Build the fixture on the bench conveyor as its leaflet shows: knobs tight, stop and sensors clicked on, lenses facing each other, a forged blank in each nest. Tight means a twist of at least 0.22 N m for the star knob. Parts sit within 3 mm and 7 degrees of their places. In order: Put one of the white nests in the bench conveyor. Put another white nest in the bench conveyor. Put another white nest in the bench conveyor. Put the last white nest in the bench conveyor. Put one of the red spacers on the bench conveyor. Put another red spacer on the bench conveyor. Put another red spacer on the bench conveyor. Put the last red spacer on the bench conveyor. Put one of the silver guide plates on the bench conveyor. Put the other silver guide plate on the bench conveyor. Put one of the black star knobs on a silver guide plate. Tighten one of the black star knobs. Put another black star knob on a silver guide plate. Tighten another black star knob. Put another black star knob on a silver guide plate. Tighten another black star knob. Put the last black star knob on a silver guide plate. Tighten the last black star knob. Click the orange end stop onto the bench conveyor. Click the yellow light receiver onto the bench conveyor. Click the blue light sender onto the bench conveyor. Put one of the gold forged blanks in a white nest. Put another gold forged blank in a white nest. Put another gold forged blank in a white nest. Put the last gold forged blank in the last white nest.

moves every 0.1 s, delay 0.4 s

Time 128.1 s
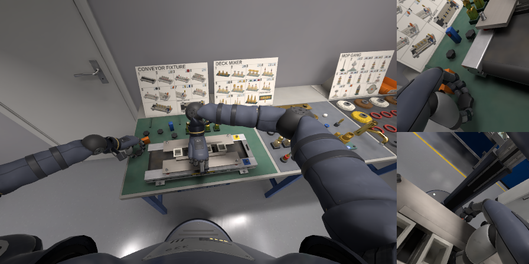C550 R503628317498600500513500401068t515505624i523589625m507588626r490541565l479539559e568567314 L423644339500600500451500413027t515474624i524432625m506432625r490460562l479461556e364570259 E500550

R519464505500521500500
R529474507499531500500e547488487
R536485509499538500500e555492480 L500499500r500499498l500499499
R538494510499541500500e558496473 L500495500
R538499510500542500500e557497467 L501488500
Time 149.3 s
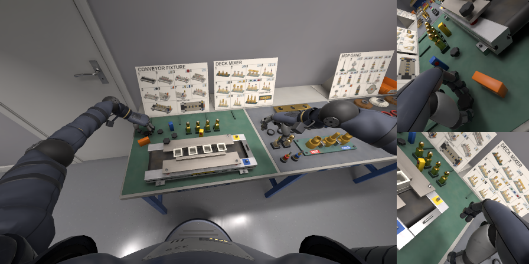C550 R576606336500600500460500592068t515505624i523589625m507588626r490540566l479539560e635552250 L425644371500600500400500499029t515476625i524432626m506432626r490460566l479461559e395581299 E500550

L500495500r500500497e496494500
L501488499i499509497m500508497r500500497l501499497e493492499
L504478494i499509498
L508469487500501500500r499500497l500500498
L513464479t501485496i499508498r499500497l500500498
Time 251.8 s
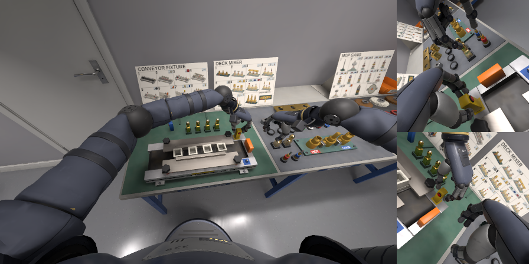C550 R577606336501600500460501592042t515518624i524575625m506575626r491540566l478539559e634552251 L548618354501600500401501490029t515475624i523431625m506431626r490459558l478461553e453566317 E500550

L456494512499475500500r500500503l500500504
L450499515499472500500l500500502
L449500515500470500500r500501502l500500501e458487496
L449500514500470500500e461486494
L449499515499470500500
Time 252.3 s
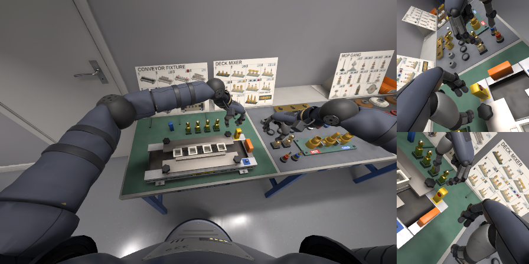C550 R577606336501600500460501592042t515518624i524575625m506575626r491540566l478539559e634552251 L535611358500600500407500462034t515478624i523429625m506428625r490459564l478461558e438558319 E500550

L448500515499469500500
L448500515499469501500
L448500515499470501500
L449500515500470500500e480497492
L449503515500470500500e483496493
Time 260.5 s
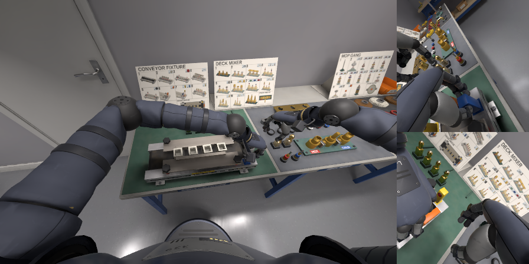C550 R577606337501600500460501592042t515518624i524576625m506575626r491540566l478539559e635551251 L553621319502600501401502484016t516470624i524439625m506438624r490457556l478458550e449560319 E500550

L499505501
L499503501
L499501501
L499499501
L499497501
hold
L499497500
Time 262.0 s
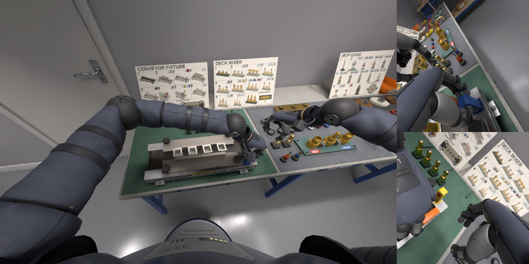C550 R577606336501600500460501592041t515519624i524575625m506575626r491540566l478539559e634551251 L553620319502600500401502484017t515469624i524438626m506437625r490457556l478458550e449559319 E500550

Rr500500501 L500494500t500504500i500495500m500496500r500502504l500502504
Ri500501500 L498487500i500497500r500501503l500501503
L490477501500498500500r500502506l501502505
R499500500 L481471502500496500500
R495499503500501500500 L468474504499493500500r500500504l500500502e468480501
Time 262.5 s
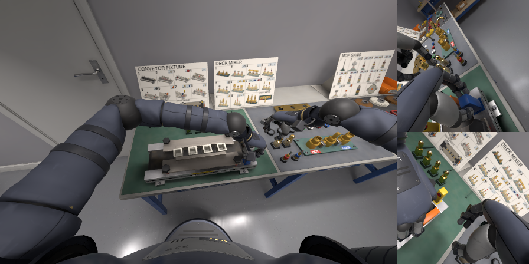C550 R577606336501600500460501592036t515521624i524572625m506573625r490540566l478539559e635551251 L553619319502600500401502484028t515474624i524432626m506432626r490457557l478459551e449559319 E500550

R490499508500502500500 L456481505499491500500r500500502l500500502
R482500516500503500500 L450490506500490500500r500500502
R474500523500504500500 L448497507500489500500r500500502l500500502
R468500528501505500500 L447501508499489501500r500500502l500500502
R464500530501506500500 L448501507499489501500e453497486
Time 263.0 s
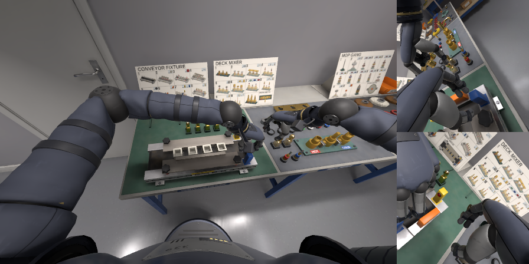C550 R575605338500600499461501592037t515521624i524573625m506573625r490540566l478539559e634552254 L539606321502600500403502474030t515476624i524431626m506431626r490459563l478460557e434550320 E500550

R463500531500506500500 L448500506499489501500r500501501l501500501e455495482
R463500531500506500500 L448500506500490501500e454498479
R462500532501506500500 L448501507500490501500e455501475
R462499532501506500500 L448500508500489500500e458498472
R463503531501506499500 L448500507499489500500
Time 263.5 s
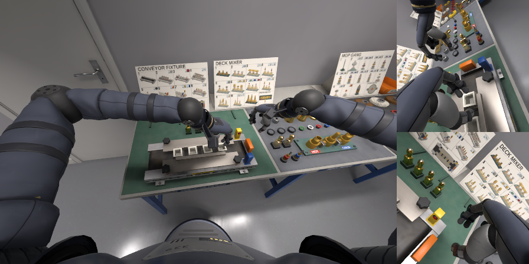C550 R560607352500600500469500595037t515521624i524573625m506573625r490540566l478539559e625554276 L514606325502600500410502456030t515476624i524431626m506431626r490459566l478461559e408550312 E500550

R464507531501506500500 L448499507500489501500
R466516529500506500500 L448501506500489501500
R470522527501506500500e465509524 L449500507499490501500
R477527520501504500500 L449500507499490500500
R485526513501502500500 L448500507500489500500e473498459
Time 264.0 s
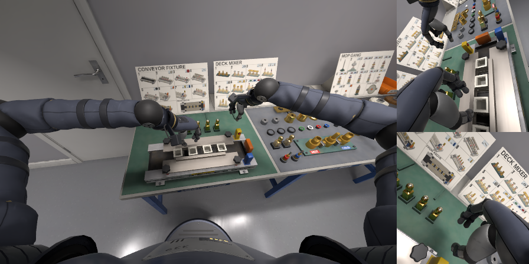C550 R538608371500600500481500598037t515521624i524573625m506573625r490540566l478539559e607555298 L482606330501600501422501437030t515476624i524431626m506431626r490460566l479461559e384550297 E500550

R494520505 L448499506500489501500e478497461
R499512501 L449499506500489501500e481500462
R501505500 L449500507500489501500e485501463
L449500507499489500500
L452500507499490500500
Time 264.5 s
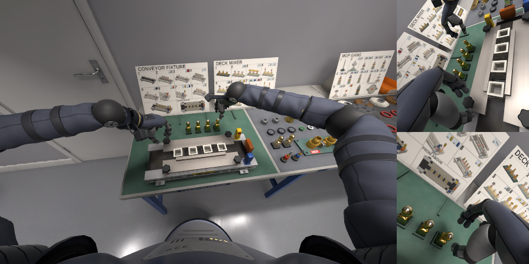C550 R527620381500600500488500599037t515521624i524573625m506573625r490540566l478539559e593561307 L453606334501600500437501423030t515476624i524431626m506431626r490460566l479461559e368549275 E500550

L457500506500491501500
L470500504500494501500
L482500502500496500500
L492500501
hold
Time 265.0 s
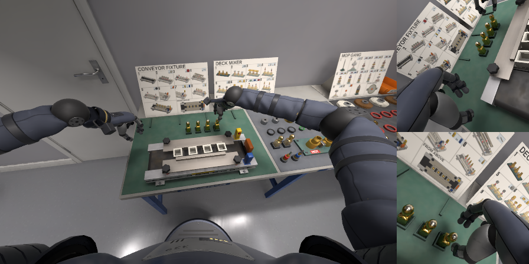C550 R527621381500600500488500599037t515521624i524573625m506573625r490540566l478539559e593561307 L427605338501600500453500412030t515476624i524431626m506431626r490460566l479461559e361550257 E500550

hold
R500505500
R500511500
R500518500
R500522500
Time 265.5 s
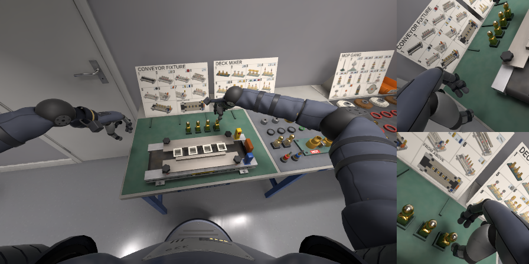C550 R527621381500600500488500599037t515521624i524573625m506573625r490540566l478539559e593561307 L422606339501600500456500410030t515476624i524431626m506431626r490460566l479461559e360550255 E500550

R500524500
R501524499t500503500i500498500m500497500
R501519499t500505500i500497500r500500499
R501513500t500502500i500498500r499500500e498503500
R500507500t500506499i500496499m500497499r500500499
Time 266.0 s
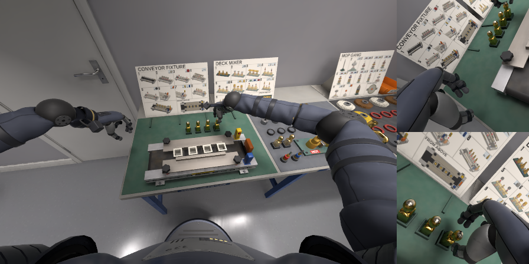C550 R527631381500600500488500599037t515521624i524573625m506573625r490540566l478539559e591567306 L422605339501600500456500410030t515476624i524431626m506431626r490460566l479461559e360550255 E500550

Rt500499500i500499500m500500501r500500501
Ri500501500m500501500
Rt500501501i500498501m500497501
Ri500496500m500495500
Rt500504500i500495500m500495500
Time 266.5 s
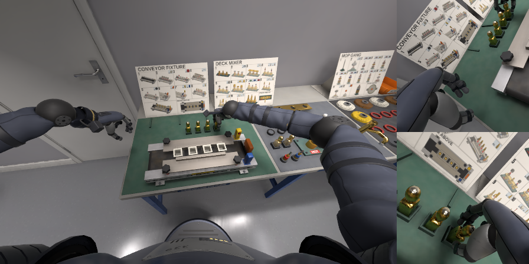C550 R527637381500600500488500599028t515526624i524569625m506569625r490540566l478539559e590569306 L422606339501600500456500410030t515476624i524431626m506431626r490460566l479461559e360550255 E500550

Rt500505500i500494500m500494500
Rt500505500i500495500m500497500
Rt500504499i500498499m500498499r500500499
R500500499499500500500t501512497i499495498m500494497r500500497l501500498
Rt501520493i498491496m499491495
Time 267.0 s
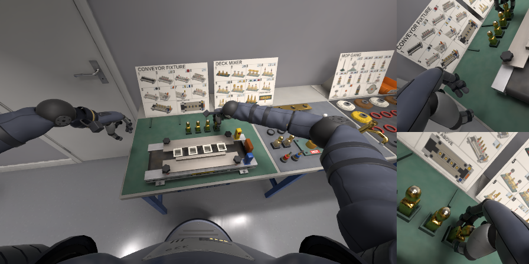C550 R527637381500600500488500599022t515528625i524565626m506565626r490540567l478539559e591569306 L422606339501600500456500410030t515476624i524431626m506431626r490460566l479461559e360550255 E500550

R500499500t502521493i498489497m499490496r500500497l501500497
R500495500t502521493i498488497m499489496r500500497
R500488500r500500497l500500498
R500476500r500500497l500500498
R500466498r500500497l500501498
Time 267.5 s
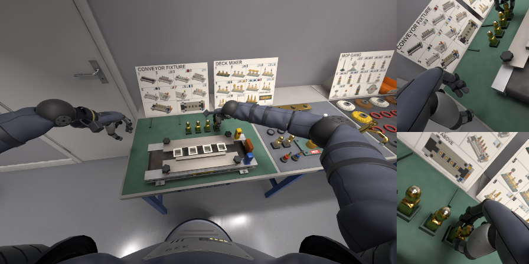C550 R527637381500600499488501599020t515530624i523564625m506564625r490540563l479539557e590569306 L422606339501600500456500410030t515476624i524431626m506431626r490460566l479461559e360550255 E500550

R500458490
R500456480r500501497l500501498e516477495
R500460468e519478492
R500467458e519484490
R499478453r500501499l500501498e520489488
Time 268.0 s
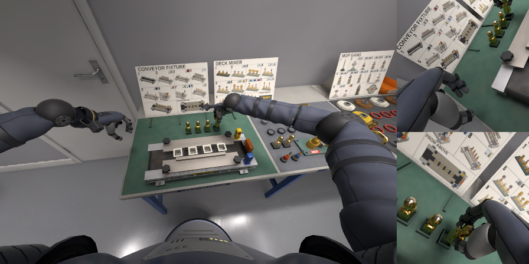C550 R527624379500600500488500599020t515529624i523564626m506564625r490540559l479540554e594563306 L422606339501600500456500410030t515476624i524431626m506431626r490460566l479461559e360550255 E500550

R499488451e518495488
R499495450e515499489
R500499451499501500500t501521493r499501499e513501490 L500500500
R500501455e510502492
R500503460e507501494
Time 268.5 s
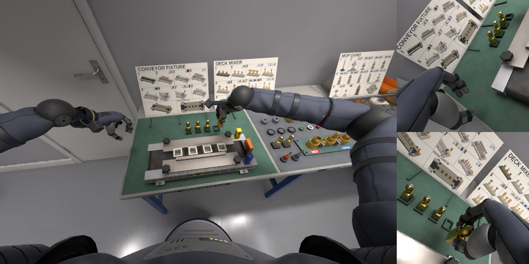C550 R526609355500600500488500599020t515529624i523564626m506564625r490541557l478542551e604556300 L422606339501600500456500410030t515476624i524431626m506431626r490460566l479461559e360550255 E500550

R499506471e504501497
R500507483
R500504493
R500501498
hold
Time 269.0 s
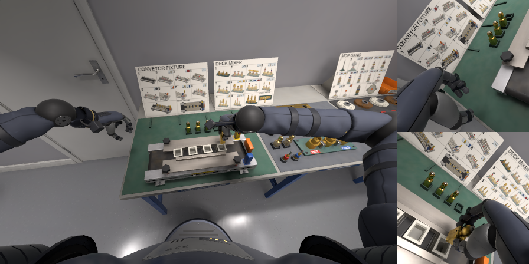C550 R526610335500600500489500599019t515529624i523564626m506564626r490542556l478542551e609556296 L422606339501600500456500410030t515476624i524431626m506431626r490460566l479461559e360550255 E500550

hold
R499502499500499501500
R498505499501499502500
R499507500
R500509500
R500510499
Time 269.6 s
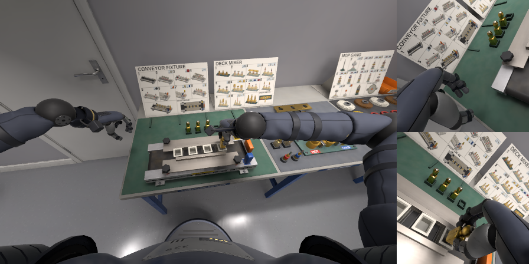C550 R526611333499600500488500599019t515529624i523564626m506564626r490542556l478542551e609557296 L422605339501600500456500410030t515476624i524431626m506431626r490460566l479461559e360550255 E500550

R500510500
R500510500
R500510499
R500508500
R500506500
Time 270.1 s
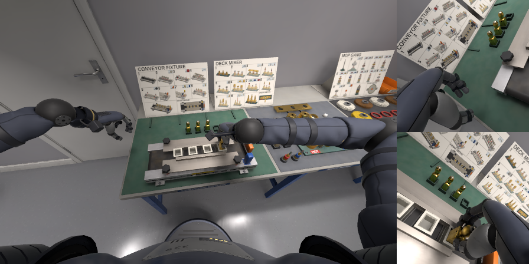C550 R525617333498600500488500599019t515529624i523564626m506564626r490542556l478542551e609560295 L422605339501600500456500410030t515476624i524431626m506431626r490460566l479461559e360550255 E500550

hold
hold
hold
Rt502516495i499491497m500492497r500501500
Rt500505499i500497499m500497499
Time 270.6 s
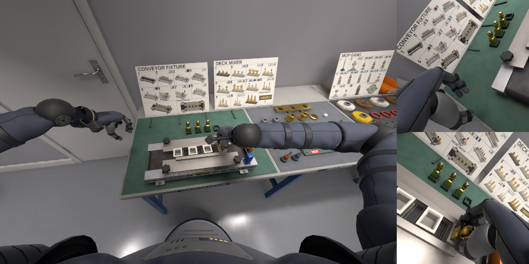C550 R525621334498600501488499599019t515529624i523564626m506564626r490542556l478542551e609563295 L422605339501600500456500410030t515476624i524431626m506431626r490460566l479461559e360550255 E500550

Rt500499500i500501500m500501500r500499500
Rt500498500i500502500m500502500r500499500
Rt500497500i500503500m500503500
R500499500t500501500i499500500m500500499
R500496500t500496500i500505500m500504500r500500501l500500501
R500490500t500494500i500506500m500506500r500500503l500499503
R500480500r500499503l501497504
R500471502r500499507l500499504e501482502
R498469509r500499505l500499502
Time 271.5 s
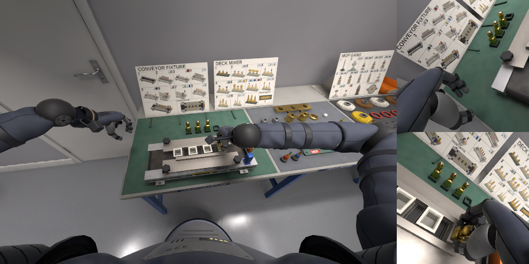C550 R525620333498600500488499599026t515526624i523567626m506567625r490542556l478542551e609562295 L422605339501600500456500410030t515476624i524431626m506431626r490460566l479461559e360550255 E500550

R495472517i501500500r500500504l500500502
R491481529t501500500r500500502
R489490538r500500502l501500502
R488496543500499499500e480497515
R487501546r500500501l500500502e477497516
